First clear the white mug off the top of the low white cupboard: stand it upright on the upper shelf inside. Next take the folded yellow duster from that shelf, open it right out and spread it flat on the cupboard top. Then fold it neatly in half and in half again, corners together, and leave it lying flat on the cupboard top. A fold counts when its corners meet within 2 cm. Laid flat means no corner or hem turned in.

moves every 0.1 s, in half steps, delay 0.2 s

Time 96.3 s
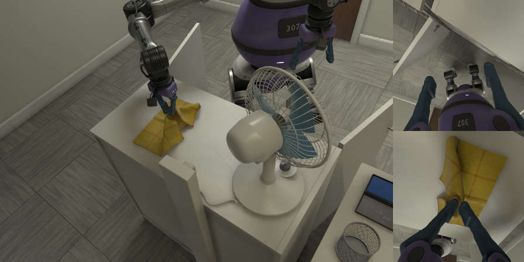C548 R452688433500600499415500553004e430635511 L569656439500600500401500487100e638608478

R467562522
R480548513500500500509
R489526507
R493506503500502500523
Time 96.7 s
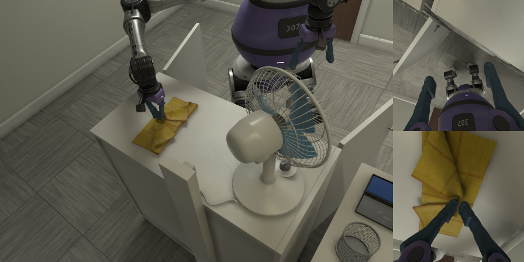C548 R440702441500600500415500553004e427634519 L569656439500600500401500487100e638608478

R493498505
R493496505500500500513
R491492505
R493484503
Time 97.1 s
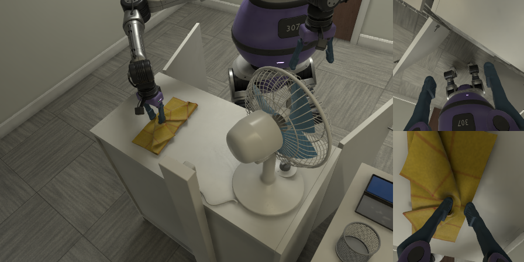C548 R438703442500600500416500554032e427634520 L569656439500600500401500487100e638608478

R502466500
R511450495502502502510
R515460494506508513500
R519478493511514524510
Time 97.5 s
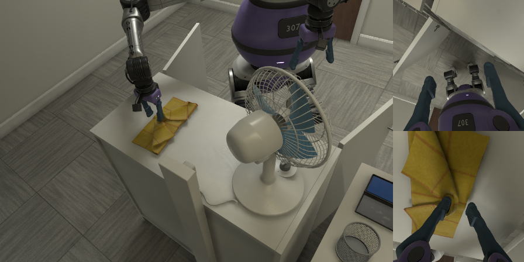C548 R438698442500600500416500554039e427633521 L569656439500600500401500487100e638608478

R521490491512518528500e514508456
R523494491510518528509e519510450
R525494492510516526500
R523496493511516524504
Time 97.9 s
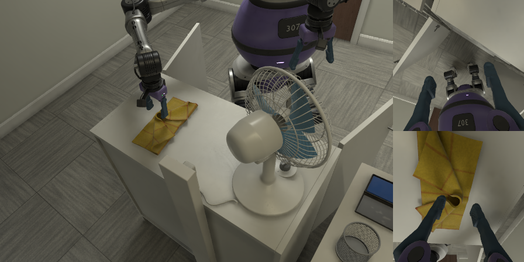C548 R441693441486599507422485561053e429634515 L569656438500600500401500487100e638608478

R517496494507514519500
R513496496506510515500
R506498499
hold
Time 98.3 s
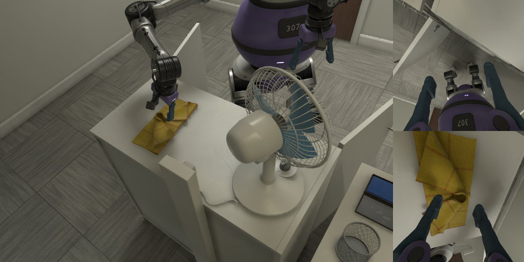C548 R446692439470594516434468568066e433637505 L569656438500600500401500487100e638608478

R500500500
hold
R500502500
R500518500507500497500
R499532504511502493500
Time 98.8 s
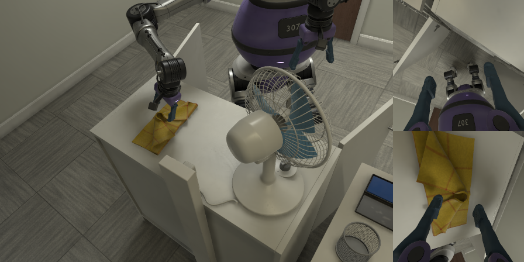C548 R447691439468593518437464569066e434638503 L569656439500600500401500487100e638608478

R497536520
R496530540
R496516560
R496504568
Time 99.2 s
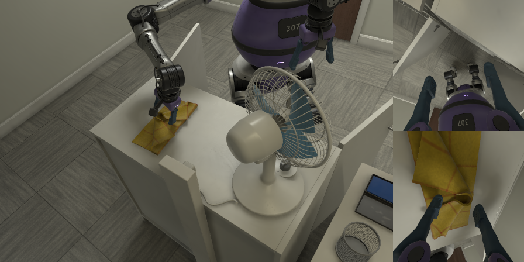C548 R447697441471593523436463567066e435640503 L569656438500600500401500487100e638608478

R496498574
R495496578
R494496582
R495494580
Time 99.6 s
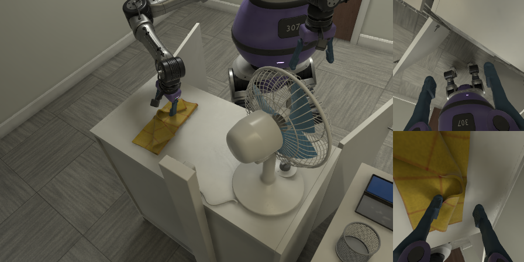C548 R446699457470593522436463567066e427634518 L569656438500600500401500487100e638608478

R494482572
R496468554
R501466496500500500500
R505474436500500502500
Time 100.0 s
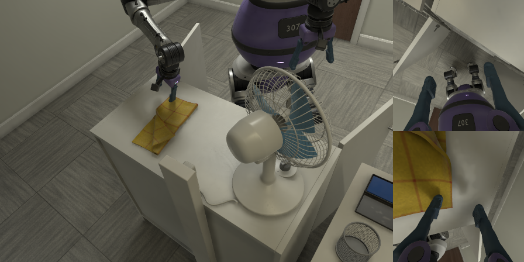C548 R445696474470593522436463568066e424627532 L569656439500600500401500487100e638608478

R506488402498500502500
R507498396498500502500
R508500398497498504500
R508500402495498503500e534526420 L500500500
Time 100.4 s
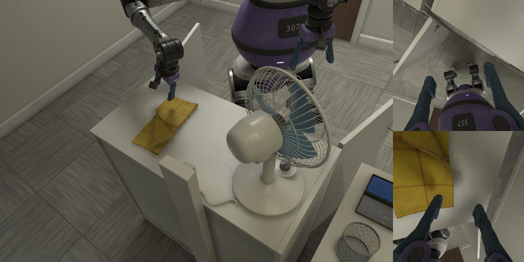C548 R445691460470593521436464568066e428634518 L569656438500600500401500487100e638608478

R505502422495500503500e529510437
R504500444e522508459
R502500470
R501500492498498502500
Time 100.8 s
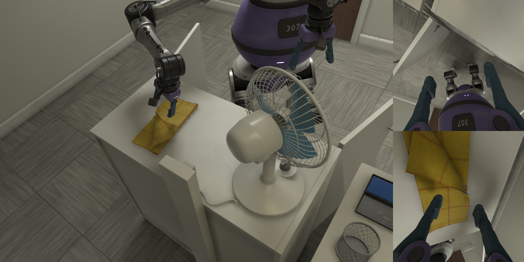C548 R447692441468593520437464569066e434638503 L569656438500600500401500487100e638608478

R500500500
hold
R500502500498500500500
R501508504492498503500 L500500500
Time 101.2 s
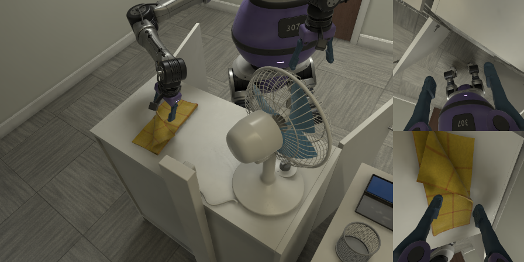C548 R447691439467593518437464568066e434639503 L569656439500600500401500487100e638608478

R503518508485496506500
R499532506485498504500
R492540501492500503500
R469530488
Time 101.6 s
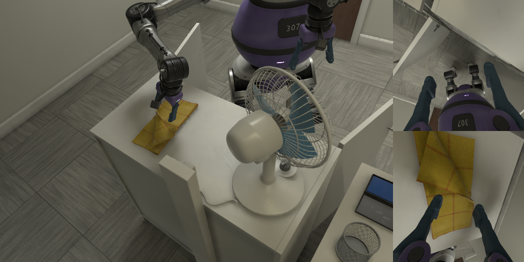C548 R447694440465593512436467570066e433638506 L569656439500600500401500487100e638608478

R447512476
R437502473
R435500473
R434498470
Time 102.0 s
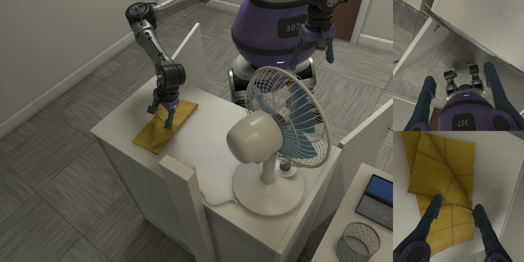C548 R441700437464593509437468571066e432639507 L569656439500600500401500487100e638608478

R430496470
R430494470
R432496470
R441496473
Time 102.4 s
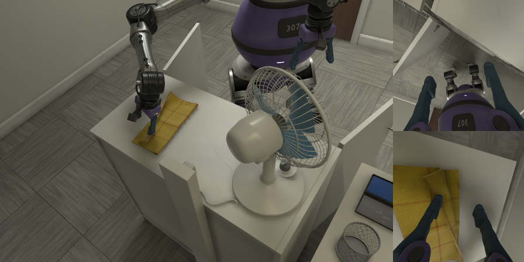C548 R426699431464593509437468571066e434640505 L569656439500600500401500487100e638608478

R454494479496500499500
R476482486490506486500
R497470495482516473503
R512462502475526466503
